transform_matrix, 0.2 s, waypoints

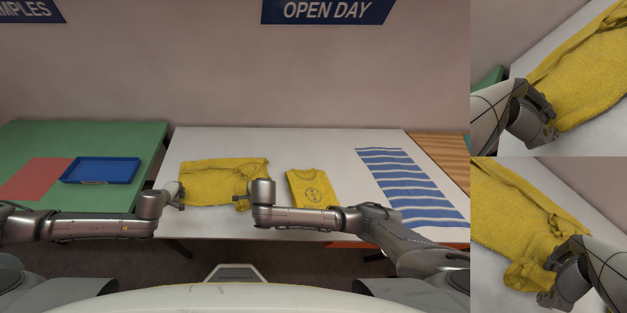R 432 -69 851, -20 0 -98, 98 0 -20, 40, tips 14 23 134, 25 79 135, 6 79 135, -12 79 132. L 448 248 837, 0 0 -100, -100 0 0, 14, tips 16 -35 134, 25 -65 135, 6 -65 135, -11 -63 132. Base. Head 0 50. Camera 131 1 1521, 64 0 -77, 0 -100 0
right matrix: 0.003 0.981 -0.195 0.432 1.000 -0.003 0.001 -0.069 0.000 -0.195 -0.981 0.851; gripper: 0.040; thumb: 0.014 0.023 0.134; index: 0.025 0.079 0.135; middle: 0.006 0.079 0.135; ring: -0.012 0.079 0.132
left matrix: 0.001 -1.000 -0.001 0.448 -1.000 -0.001 0.001 0.248 -0.001 0.001 -1.000 0.837; gripper: 0.014; thumb: 0.016 -0.035 0.134; index: 0.025 -0.065 0.135; middle: 0.006 -0.065 0.135; ring: -0.011 -0.063 0.132
base: 0.000 0.000 0.000
head: 0.001 0.874

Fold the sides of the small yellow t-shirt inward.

right matrix: 0.003 0.987 -0.162 0.432 1.000 -0.003 0.000 -0.069 0.000 -0.162 -0.987 0.850; gripper: 0.038; thumb: 0.014 0.026 0.133; index: 0.025 0.078 0.135; ring: -0.012 0.076 0.132
left matrix: 0.002 -1.000 -0.002 0.452 -1.000 -0.002 0.002 0.249 -0.002 0.002 -1.000 0.836; gripper: 0.008; thumb: 0.017 -0.038 0.134; index: 0.025 -0.062 0.135; middle: 0.007 -0.061 0.135; ring: -0.011 -0.058 0.132
